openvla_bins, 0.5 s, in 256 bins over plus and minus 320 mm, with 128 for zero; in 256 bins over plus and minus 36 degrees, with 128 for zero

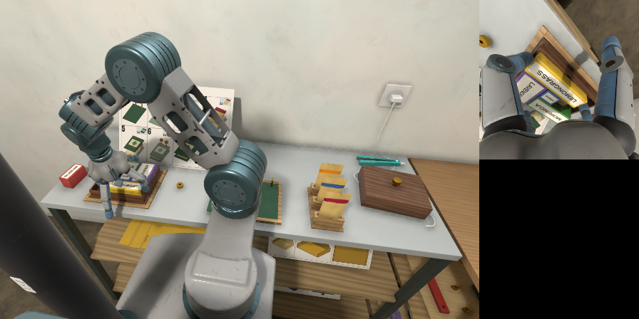R -372 83 821, 0 61 79, -99 -10 8, 126, tips 0 -71 157, 102 0 154, 0 74 157, -109 0 151. Base. Camera 662, 3 -76 -65

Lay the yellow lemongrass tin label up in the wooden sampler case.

128 128 128 128 128 128 218 128 119 128 128 128 128 128 140 128 128 128 128 128 128 128
